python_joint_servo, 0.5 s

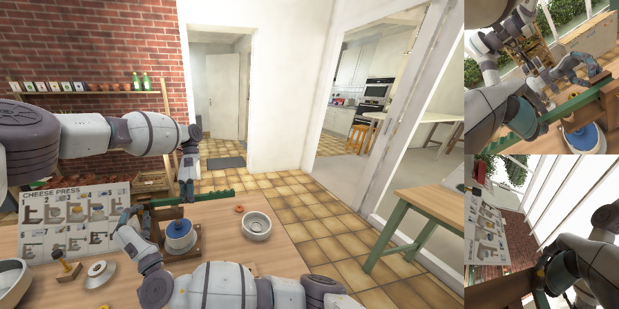R joints 67 15 -77 105 -73 -52 48, 697 230 254, 100 2 3, -3 70 71, 10, tips 22 40 153, 34 73 154, 9 68 155. L joints 130 15 -120 64 141 -103 -136, 741 61 267, -3 1 -100, 100 3 -3, 10, tips 21 -42 153, 34 -72 155, 9 -73 154. Torso joints 460. Base. Camera 216 -17 674, 90 -17 -40, -18 -98 0
right.servo_j([1.165, 0.259, -1.340, 1.836, -1.271, -0.905, 0.838])
right.gripper.move(0.010)
right.move_thumb(0.022, 0.040, 0.153)
right.move_index(0.034, 0.073, 0.154)
right.move_middle(0.009, 0.068, 0.155)
left.servo_j([2.272, 0.261, -2.088, 1.122, 2.464, -1.806, -2.379])
left.gripper.move(0.010)
left.move_thumb(0.021, -0.042, 0.153)
left.move_index(0.034, -0.072, 0.155)
left.move_middle(0.009, -0.073, 0.154)
torso.move(0.460)
base.move(0.000, 0.000, 0.000)

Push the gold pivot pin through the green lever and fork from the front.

right.servo_j([1.164, 0.259, -1.338, 1.837, -1.271, -0.905, 0.837])
right.gripper.move(0.000)
right.move_thumb(0.025, 0.065, 0.144)
right.move_index(0.031, 0.057, 0.148)
right.move_middle(0.008, 0.060, 0.150)
left.servo_j([2.272, 0.260, -2.088, 1.120, 2.464, -1.807, -2.380])
left.gripper.move(0.000)
left.move_thumb(0.025, -0.064, 0.146)
left.move_index(0.031, -0.059, 0.150)
left.move_middle(0.008, -0.064, 0.150)
